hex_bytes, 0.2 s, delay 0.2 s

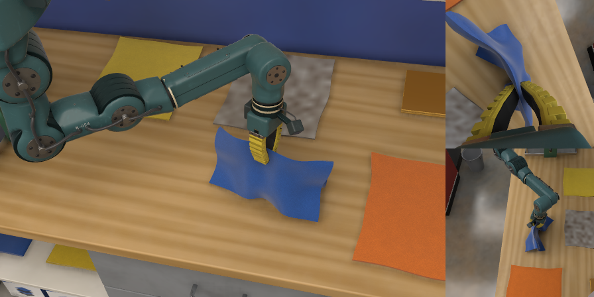R -16 1053 923, -9 99 -13, -56 -16 -81, 3. Camera 1175, -8 74 67, 99 10 0

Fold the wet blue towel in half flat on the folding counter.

7FC6AF6E689C8027FBF9B
